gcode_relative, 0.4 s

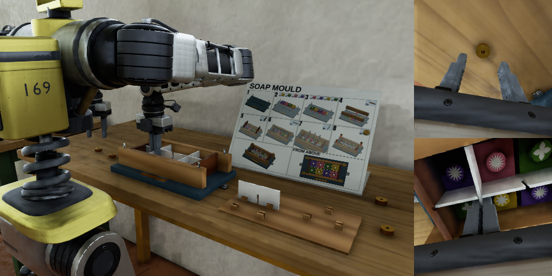R 344 57 903, 0 -1 -100, 0 -100 1, 3. L 352 366 909, 0 0 -100, 49 -87 0, 48. Base. Camera -335 -616 1233, 78 55 -29, 57 -82 0

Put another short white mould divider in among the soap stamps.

T1 G91 G1 X-0.1 Y-0.1 Z-0.4 A0.0 B0.0 C0.0 S16.8
